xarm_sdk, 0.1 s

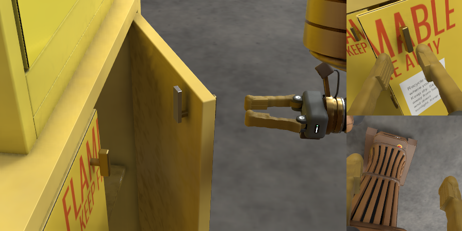R 426 -62 986, 0 0 -100, 0 -100 0, 100. L 445 303 757, -4 100 0, 100 4 0, 32. Camera -350 343 1289, 82 11 -57, 13 -99 0
right.set_servo_cartesian([426.2, -61.8, 985.6, 180.0, 0.1, 0.0])
right.set_gripper_position(850)
left.set_servo_cartesian([445.5, 303.5, 756.8, 48.3, -89.9, -136.3])
left.set_gripper_position(274)

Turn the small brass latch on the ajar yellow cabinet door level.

right.set_servo_cartesian([426.3, -61.7, 985.6, 180.0, 0.1, 0.0])
left.set_servo_cartesian([446.0, 314.1, 755.7, 44.5, -89.9, -132.5])
